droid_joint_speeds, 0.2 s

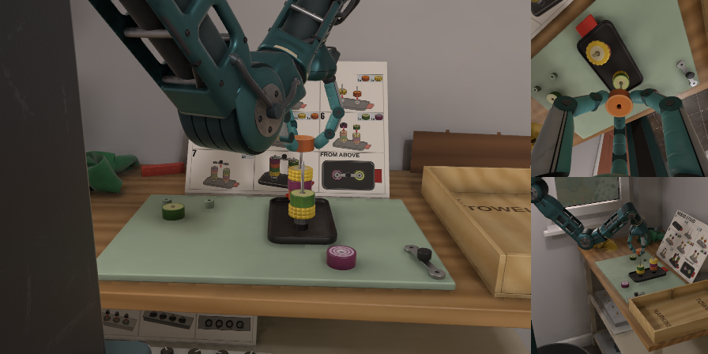R joints 31 36 95 34 -104 139, 530 -201 168, 0 0 -100, -90 -44 0, 35, tips 0 -26 152, 23 13 152, -21 12 152. Torso joints 714. Camera -232 -166 331, 96 3 -28, 3 -100 0

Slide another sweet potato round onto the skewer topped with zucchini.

[0.04, -0.03, -0.05, 0.01, 0.06, -0.06, 0.87, 0.000, 0.000, 0.000, 0.000, 0.000, 0.000, 0.000, 0.000, 0.000, 0.000]
